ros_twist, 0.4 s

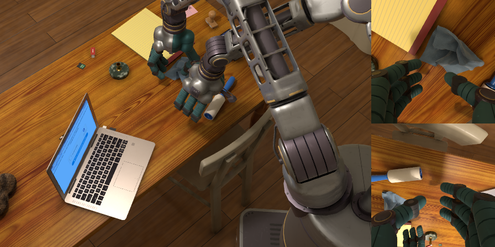R 454 495 122, 11 18 -98, -85 53 0, 34, tips 0 -32 232, 37 30 234, 0 30 235, -37 30 235. L 643 588 82, -2 1 -100, -10 -99 -1, 56, tips 0 43 232, 37 -40 235, 0 -41 235, -37 -41 234. Camera -635 497 1679, 54 2 -84, 6 -100 2

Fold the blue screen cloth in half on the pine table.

right_twist: {linear: {x: 0.001, y: 0.001, z: 0.001}, angular: {x: 0.00, y: 0.00, z: 0.00}}
right_gripper: {position: 0.033}
right_thumb: {thumb_x: 0.000, thumb_y: 0.000, thumb_z: 0.000}
right_index: {index_x: 0.000, index_y: 0.000, index_z: 0.000}
right_middle: {middle_x: 0.000, middle_y: 0.000, middle_z: 0.000}
right_ring: {ring_x: 0.000, ring_y: 0.000, ring_z: 0.000}
left_twist: {linear: {x: 0.013, y: -0.044, z: -0.027}, angular: {x: 0.02, y: -0.04, z: -0.70}}
left_gripper: {position: 0.056}
left_thumb: {thumb_x: 0.000, thumb_y: 0.000, thumb_z: 0.000}
left_index: {index_x: 0.000, index_y: 0.000, index_z: 0.000}
left_middle: {middle_x: 0.000, middle_y: 0.000, middle_z: 0.000}
left_ring: {ring_x: 0.000, ring_y: 0.000, ring_z: 0.000}
